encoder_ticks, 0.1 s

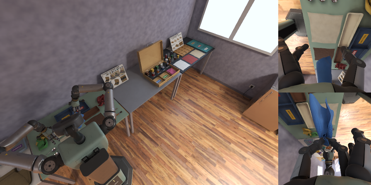R joints 112 37 -94 104 -70 28 -15, 520 -56 473, 0 42 -91, -100 -1 0, 0, tips 0 -7 145, 23 78 145, 0 6 148, -23 78 145. L joints 119 45 -125 111 -63 17 -27, 504 226 324, 0 -14 -99, 100 -1 0, 90, tips 0 55 145, 23 -102 129, 0 -53 147, -23 -103 129. Torso joints 891. Base. Camera -487 -97 1618, 50 -42 -76, -66 -76 -1
3325,2472,982,3230,1250,2367,1873,0,0,-7,145,23,78,145,0,6,148,-23,78,145,3401,2564,624,3312,1334,2244,1745,90,0,55,145,23,-102,129,0,-53,147,-23,-103,129,891,0,0,2048

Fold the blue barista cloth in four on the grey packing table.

3325,2475,982,3232,1251,2367,1872,0,0,15,132,23,78,145,0,-28,125,-23,78,145,3401,2562,625,3313,1334,2244,1748,90,0,54,145,23,-102,129,0,-53,147,-23,-103,129,891,-1,-36,2048
